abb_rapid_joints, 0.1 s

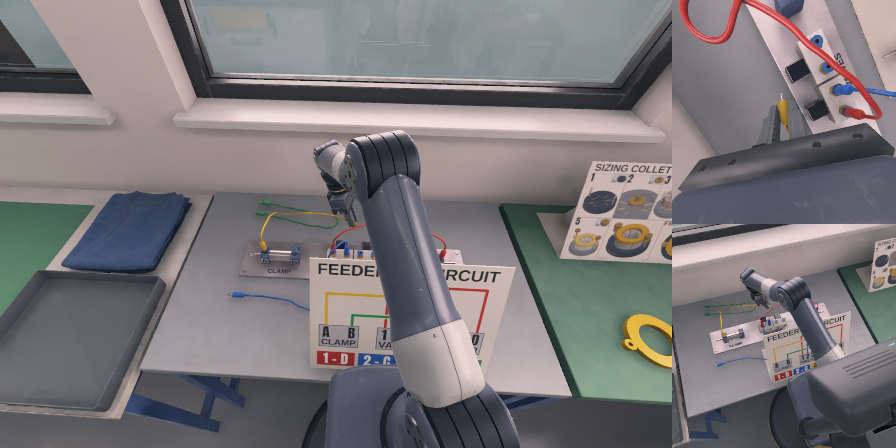R joints -21 65 54 -14 77 -53, 585 141 99, -16 -31 -94, -97 21 9, 14. Torso joints 581. Base. Camera 18 159 781, 63 4 -78, 6 -100 0
MoveAbsJ [-20.6,64.9,53.8,-14.1,77.1,-52.9], vmax, fine, tool0;
g_MoveTo 13.6;
Set_torso [580.7];
Set_base [0.0,0.0,0.0];

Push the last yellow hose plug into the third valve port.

MoveAbsJ [-15.3,53.5,66.8,-3.9,67.8,-64.4], vmax, fine, tool0;
g_MoveTo 0.2;
Set_base [0.1,0.0,0.0];
